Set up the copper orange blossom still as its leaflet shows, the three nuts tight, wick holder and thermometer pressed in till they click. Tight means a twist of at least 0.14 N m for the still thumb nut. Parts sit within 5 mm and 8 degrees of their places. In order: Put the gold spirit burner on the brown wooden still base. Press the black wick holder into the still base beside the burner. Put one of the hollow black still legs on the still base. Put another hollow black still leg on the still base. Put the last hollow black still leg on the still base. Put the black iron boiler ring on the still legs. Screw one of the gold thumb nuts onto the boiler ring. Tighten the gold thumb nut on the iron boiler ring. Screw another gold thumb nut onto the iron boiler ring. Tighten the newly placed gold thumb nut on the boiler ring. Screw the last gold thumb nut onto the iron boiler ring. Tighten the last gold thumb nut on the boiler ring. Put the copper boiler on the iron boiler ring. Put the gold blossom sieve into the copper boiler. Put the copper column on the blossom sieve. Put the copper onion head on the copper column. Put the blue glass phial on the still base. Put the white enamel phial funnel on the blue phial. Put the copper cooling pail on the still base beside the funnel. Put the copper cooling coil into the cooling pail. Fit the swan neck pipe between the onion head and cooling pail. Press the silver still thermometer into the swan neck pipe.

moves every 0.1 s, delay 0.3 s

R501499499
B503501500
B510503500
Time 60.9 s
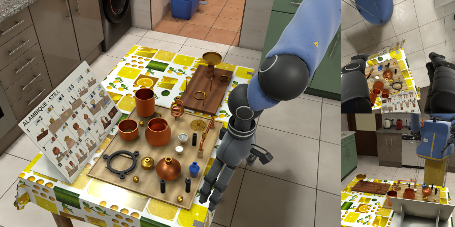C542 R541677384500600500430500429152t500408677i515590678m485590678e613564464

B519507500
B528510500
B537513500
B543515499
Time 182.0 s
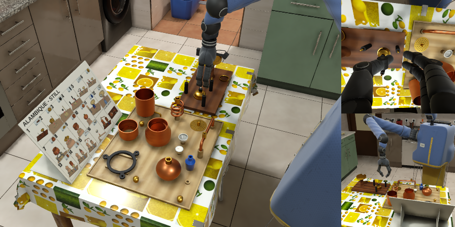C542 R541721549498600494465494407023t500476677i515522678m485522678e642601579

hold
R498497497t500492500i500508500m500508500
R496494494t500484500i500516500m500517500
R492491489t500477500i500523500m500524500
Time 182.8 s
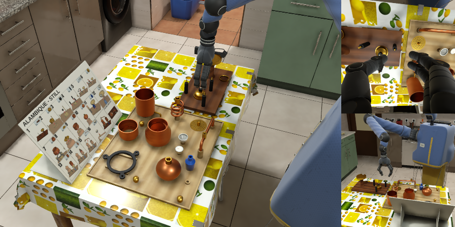C542 R537717546498600494465494406061t500457677i515541678m485541678e640599578

R466493466501502500500i500516499m500516499e460496486
R463497463501502500500t500491499e456500484
R461499461500502500500e454501482
R461500461500502500500
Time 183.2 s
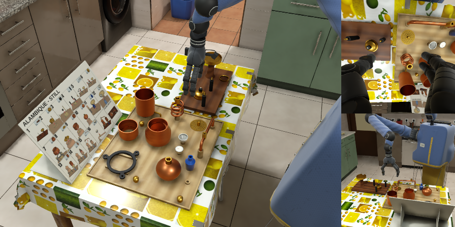C542 R526712535499600495464495407125t500425677i515573679m485573679e628595574

R461499462501502500500i500501500
R463500461501502501500e457503477
R464499461501502501500
R464499462
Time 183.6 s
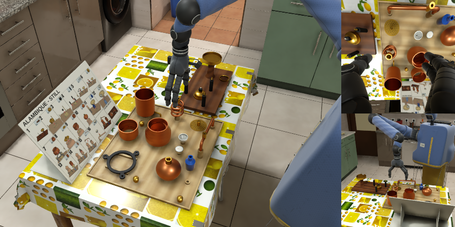C542 R511712520499600495461495408135t500420677i515578678m485578678e607595565

R463501462501502500500
R462502461e459505469
R463502461501502501500e462504467
R464501462501502501500e464506467
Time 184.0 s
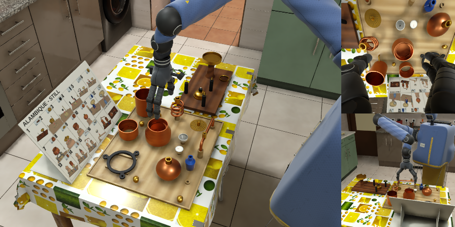C542 R492713502500600497458497409136t500420676i515579678m485578678e588596554

R463500461501502501500e463508464
R463500462501502501500e464507462
R465501462501502501500
R470504467
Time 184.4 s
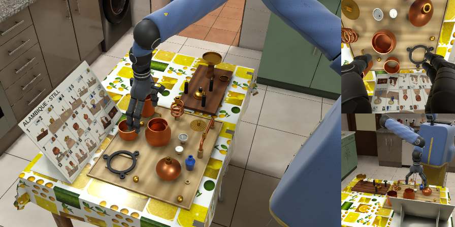C542 R475714485500600498455498411136t500420676i515579678m485578678e570597538

R476508474501501500500
R482511481
R487512486500501501500
R492514492
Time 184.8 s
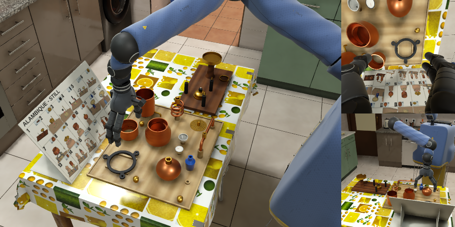C542 R460716470500600499453500412136t500420676i515579678m485578678e555600522

R495517494e492512494
R497520495
R498521496
R499523498
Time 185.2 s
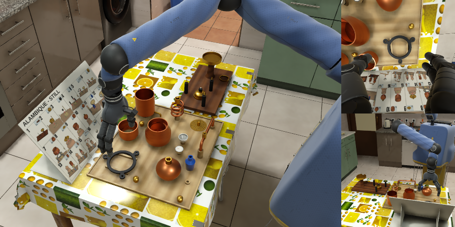C542 R455722464500600499452500412136t500420676i515579678m485578678e548606514

R501525499
R502523499
R501520499
R500515499
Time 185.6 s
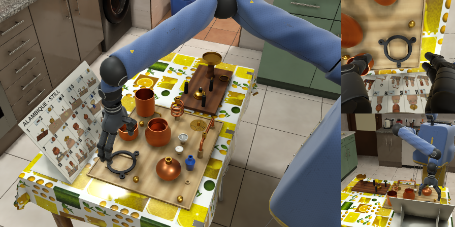C542 R453731463500600499452500412136t500420676i515579678m485578678e546612513

R500509499
hold
R501500500
hold
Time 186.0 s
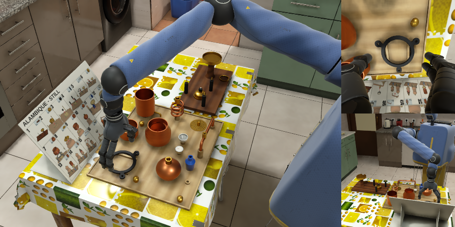C542 R453741463500600499452500412136t500420676i515579678m485578678e544618514

hold
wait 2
R501499500
R502499500e499498498
Re499498498
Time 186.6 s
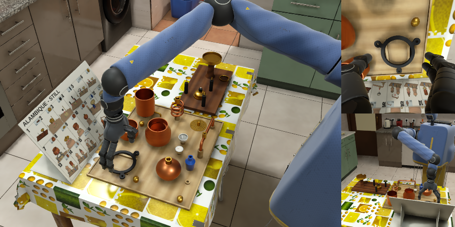C542 R453742463500600499452499412136t500420676i515579678m485578678e544619514

hold
hold
hold
R500502500t500502500i500498500m500499500
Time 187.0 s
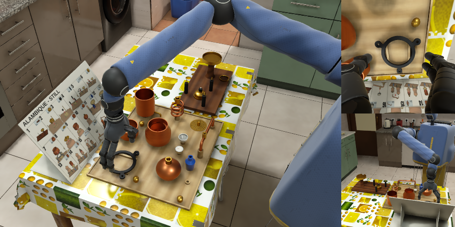C542 R454742463500600500452500412136t500420676i515579678m485578678e544618514

R500505500t500506501i500495501m500495501
R500507499500499500500t500502500i500499500m500499500
R500509499t500505501i500496501m500496501
R500510499t500501500i500499500m500499500
R500509499501499500500t500502501i500497501m500497501
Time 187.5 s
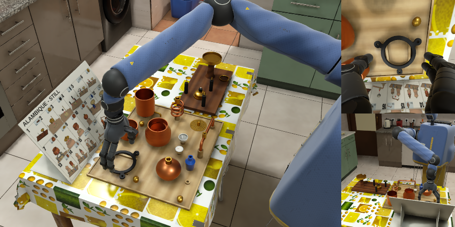C542 R454744464500600499452500412130t500423677i515576678m485576678e544619514

R500508499t500499499i500500499m500500499
R501508500t500502500i500498500m500498500
R501507500t500499499i500501499m500502499
R500506500i500501500m500501500
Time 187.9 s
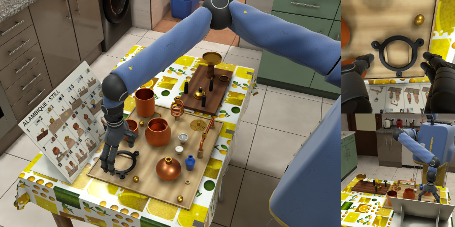C542 R453748464500600500454500411126t500425677i515574679m485574679e543622513

R500505499t500498500
R501505499
R501505500
R501504500
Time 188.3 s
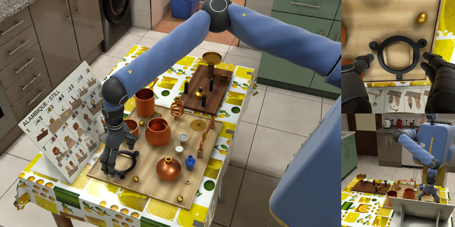C542 R453752464500600500454500411127t500425676i515574678m485574678e542624513

hold
hold
hold
R500499499t500506500i500495500m500496500
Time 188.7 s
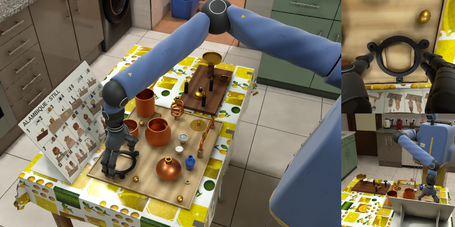C542 R453754464500600500454500411128t500424677i515575678m485575678e541626513

hold
Ri500495500m500496500
Ri500495500m500495500
Rt500501500i500495500m500495500
Rt500502500i500495500m500495500
Rt500503500i500495500m500495500
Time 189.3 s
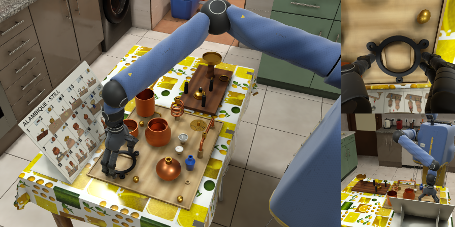C542 R453754464500600500454500411118t500429677i515570678m485571678e541626513

Rt500503500i500495500m500495500
Rt500503500i500499500m500495500
Rt500498500m500494500
Rt500503501i500496501m500497501
Rt500512501i500489501m500491501
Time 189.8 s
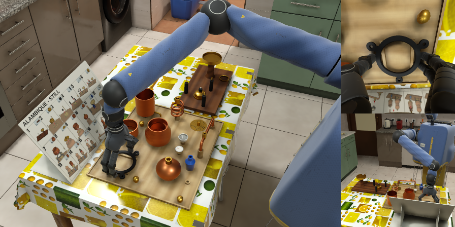C542 R453754464500600500454500411111t500431677i515565678m485565678e541626513

Rt500521500i500484500m500486500
Rt500523500i500483500m500484500
R501499500500500500500t500523500i500481500m500483500
R501497500
R501494499m500483500
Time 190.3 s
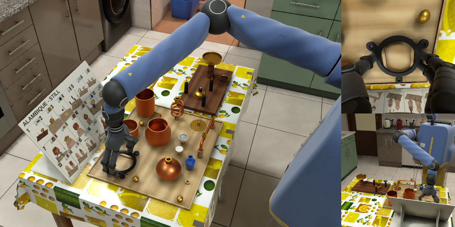C542 R453754464500600500454500411107t500433677i515564678m485562678e541626513

R500490499
R500485500
R501481500
R501481499e502489499
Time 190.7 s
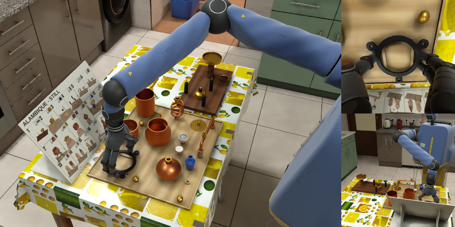C542 R453753464500600500454500411107t500433677i515563678m485562678e542626514

R501484499e502491498
R501489499e501495499
R501493500
hold
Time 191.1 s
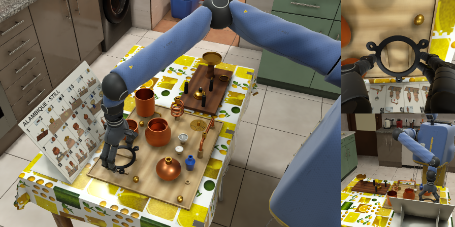C542 R453746464500600500454500411107t500433677i515563678m485562678e543622514

R501498499
hold
hold
R501495499
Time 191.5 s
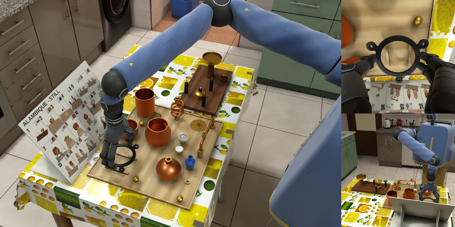C542 R453744464500600500454500411107t500433677i515563678m485562678e543620514

R501492499
R500487500
R500482500
R501476500
R502470499
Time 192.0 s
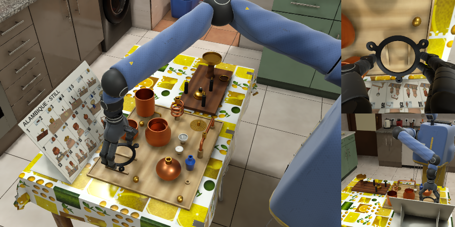C542 R453742464500600500454500411107t500433677i515563678m485562678e544619514

R502468499e505482497
R501468499e505481496
R502469502e506483499
R505472504e507486502
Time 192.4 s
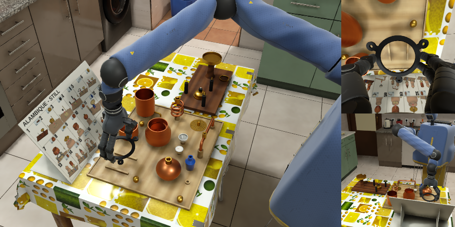C542 R453731464500600500454500411107t500433677i515563678m485562678e545613514

R508477508e509488507
R512482512e511490512
R517486520e515492519
R522491526e519494525
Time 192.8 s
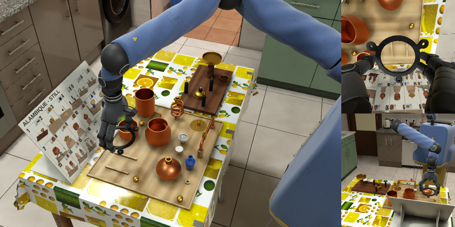C542 R455719465500600500454500411107t500433677i515563678m485562678e549604514

R525495531e522495530
R527498532e523497531
R527498532e524498530
R526498532e525498528
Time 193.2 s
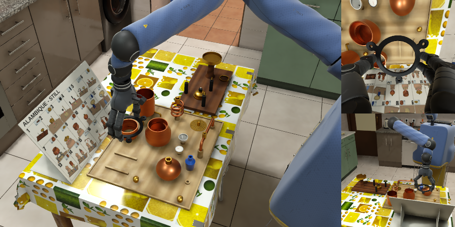C542 R461715473500600500454500411107t500433677i515563678m485562678e556600522

R526498532e525498527
R527498532e526498527
R528497532e527498526
R528498532e528499525
